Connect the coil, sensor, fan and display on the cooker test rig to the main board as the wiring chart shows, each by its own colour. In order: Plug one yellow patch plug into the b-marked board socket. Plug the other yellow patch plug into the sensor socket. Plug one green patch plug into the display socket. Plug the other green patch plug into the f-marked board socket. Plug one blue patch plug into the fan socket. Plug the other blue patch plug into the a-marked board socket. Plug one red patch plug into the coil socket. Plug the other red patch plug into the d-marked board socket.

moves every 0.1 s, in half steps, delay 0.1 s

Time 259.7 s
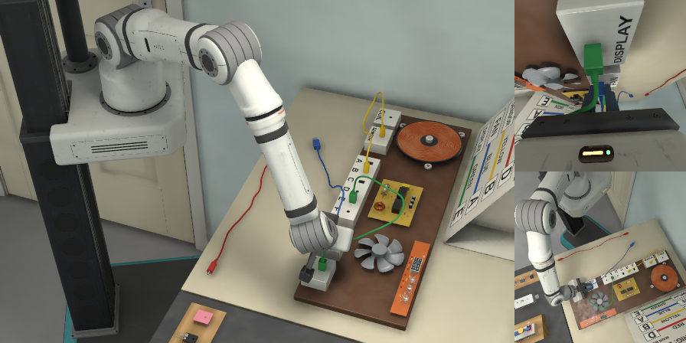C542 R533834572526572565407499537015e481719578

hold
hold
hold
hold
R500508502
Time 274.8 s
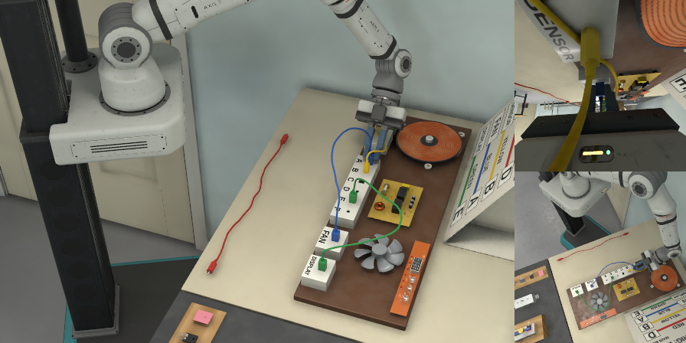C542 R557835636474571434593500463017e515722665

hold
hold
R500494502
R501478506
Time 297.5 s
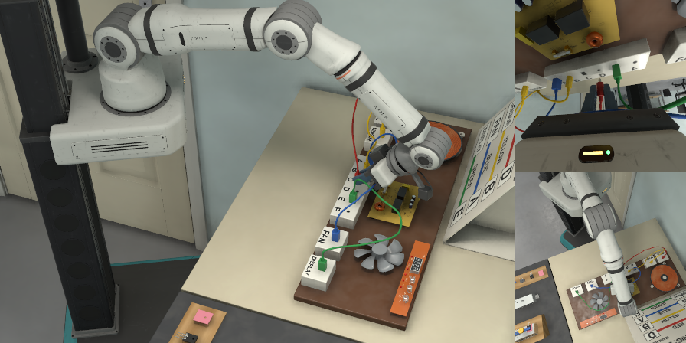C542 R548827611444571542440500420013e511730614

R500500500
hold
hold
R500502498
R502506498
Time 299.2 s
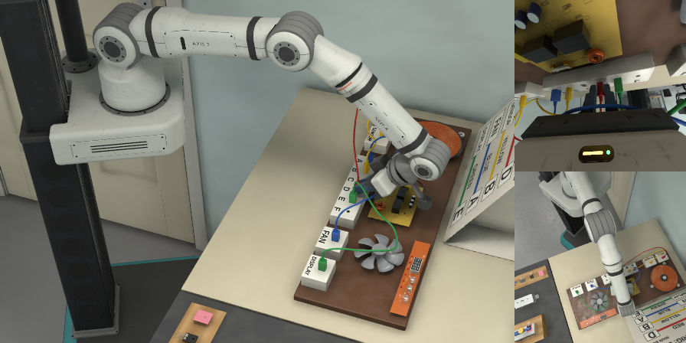C542 R549834610443571542440500420013e513737613

hold
R500506500
R500500500
hold
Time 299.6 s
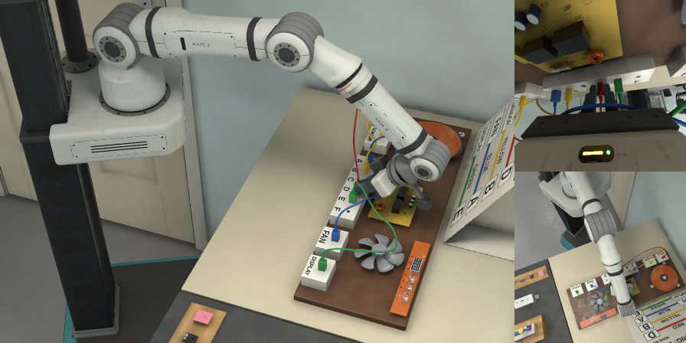C542 R549834610444571542440500420013e513736613

hold
R500498500
R500496498
hold
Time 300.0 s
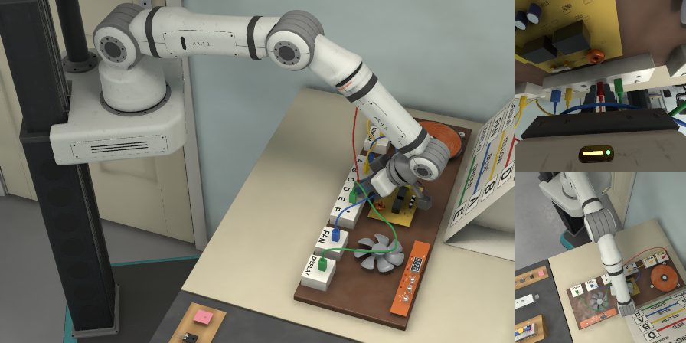C542 R549834610444571542440500420013e512736613

hold
R500504500
R500510500
R500512500
hold
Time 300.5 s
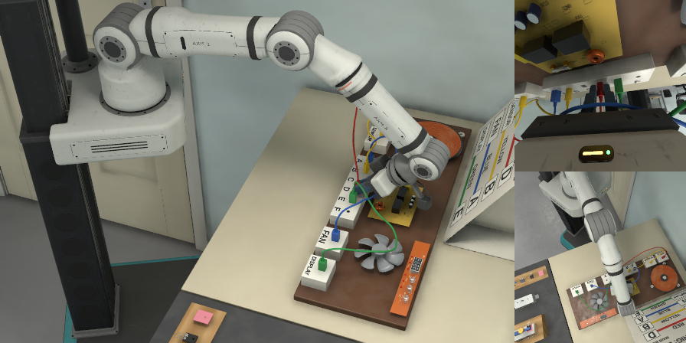C542 R549834610444571542440500420013e513737613

R500508500
R500506500498500498514
R500506500498500498512
hold
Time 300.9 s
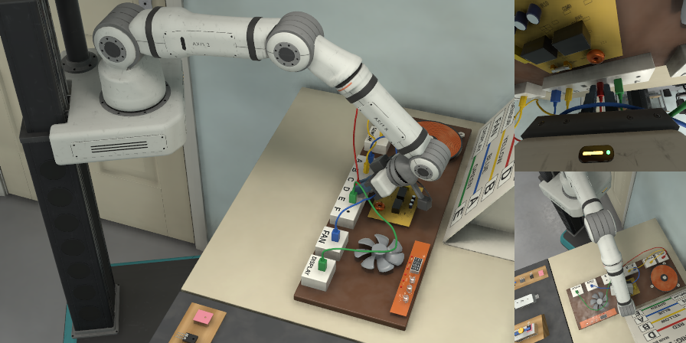C542 R549834610444571542440500420013e513736613

hold
hold
hold
R500496500
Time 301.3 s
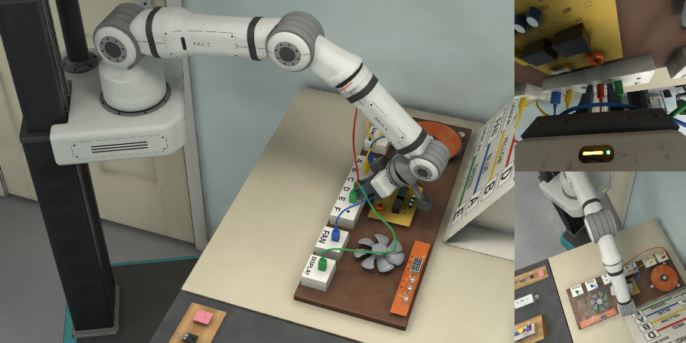C542 R549835610444572542440500420025e513736613

R504480498
R508458495500500500540
R513430489500500498540
R519408486498500496540
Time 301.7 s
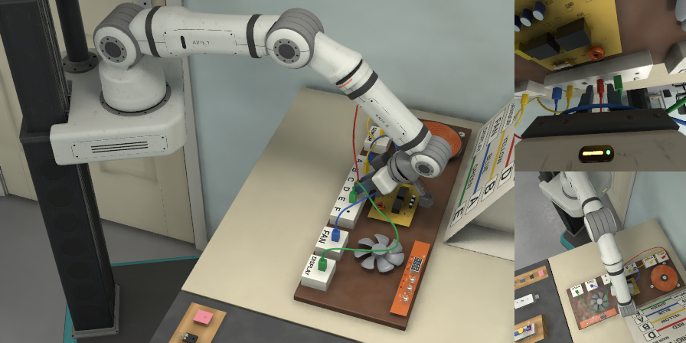C542 R550829610444572542440500420026e512732613

R523394486495500494539
R523390488493500491500
R523386490491500489500
R521388492491500489500
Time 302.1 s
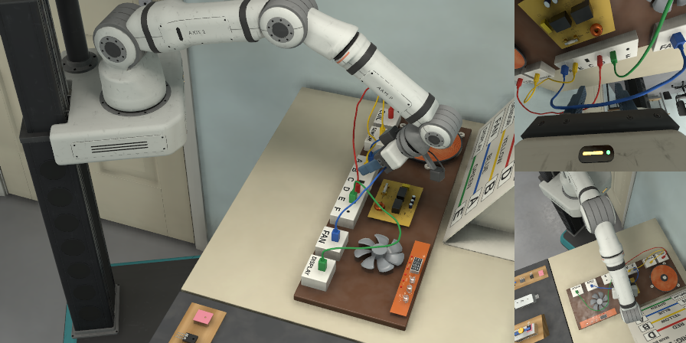C542 R554808607448576539440500420062e508717615

R520416494491500489500
R518450498493500491500
R516468501495500494500
R512472499
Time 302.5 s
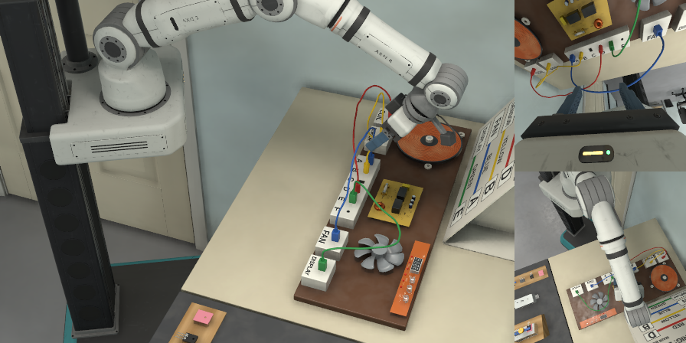C542 R558792606454582534440500420070e505709617

R506482499
hold
R500498500
hold
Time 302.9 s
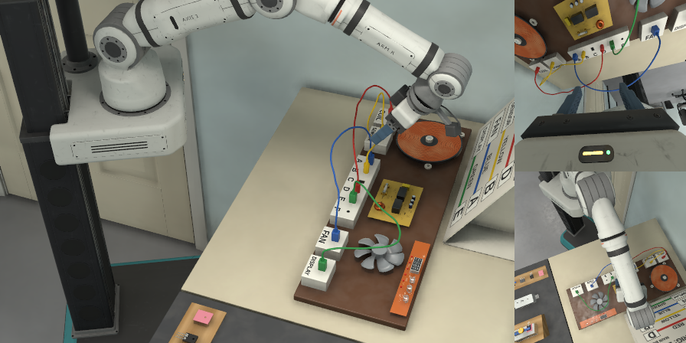C542 R560789606454582534440499420070e504708618

hold
hold
hold
hold
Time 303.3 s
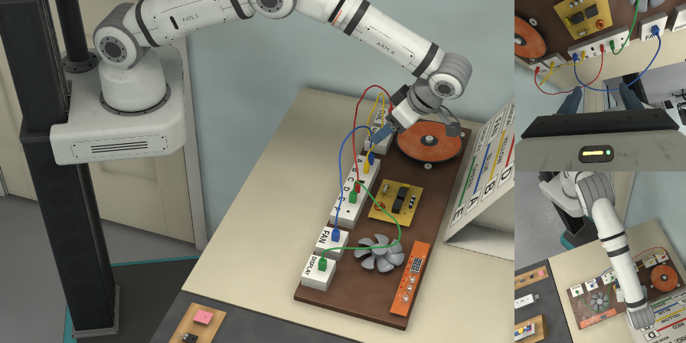C542 R560789606454582534440499420070e504708618

hold
hold
hold
hold
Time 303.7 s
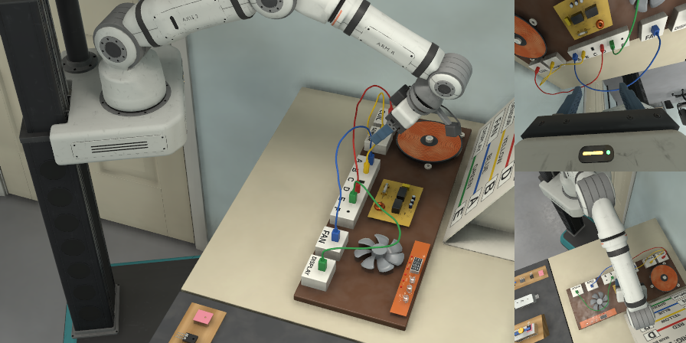C542 R560789606454582534440499420070e504708618

hold
hold
hold
hold
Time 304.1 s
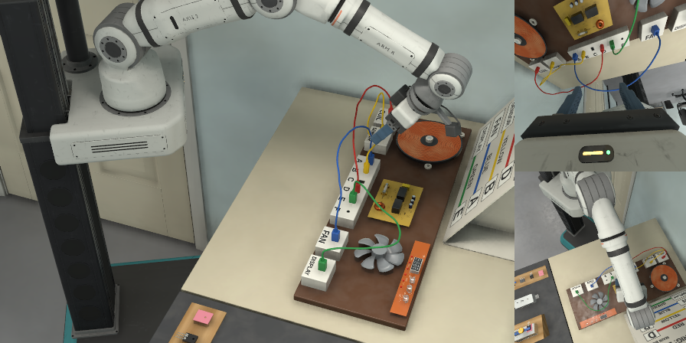C542 R560789606454582534440499420070e504708618

hold
hold
hold
hold
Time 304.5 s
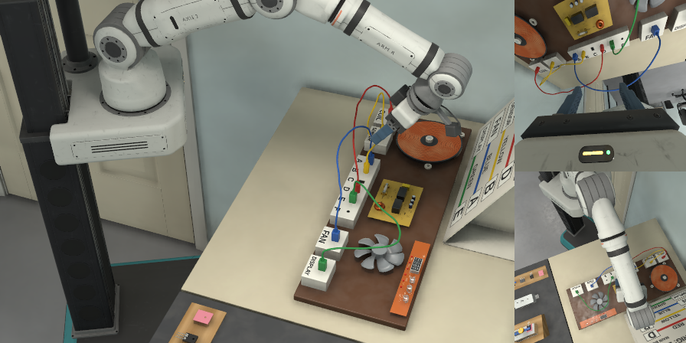C542 R560789606454582534440499420070e504708618

done
